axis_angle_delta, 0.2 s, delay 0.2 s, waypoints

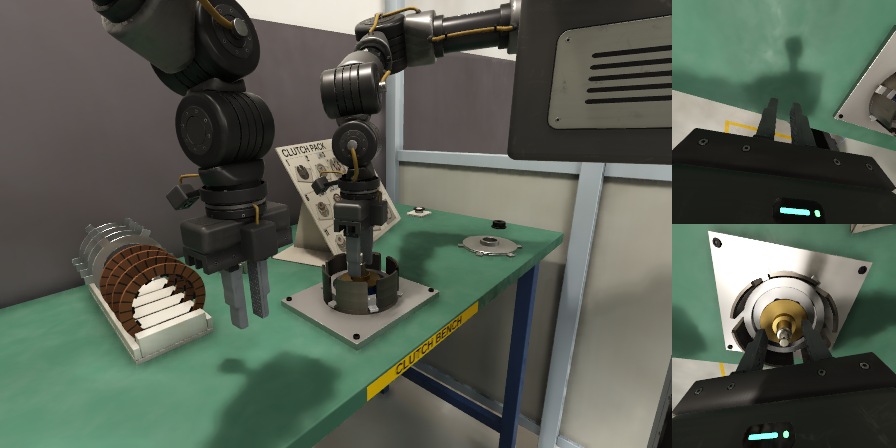R 380 23 76, 0 0 -100, 17 -98 0, 48. L 377 279 111, 0 0 -100, -11 -99 0, 19. Base. Camera 71 524 328, 56 -78 -29, -82 -57 -4

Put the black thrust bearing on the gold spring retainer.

right position: 0.1 -1.1 5.2; rotation: 0.01 -0.02 -1.00 6.3; gripper: 5.2
left position: 0.0 0.0 0.0
base: 0.0 0.0 0.0
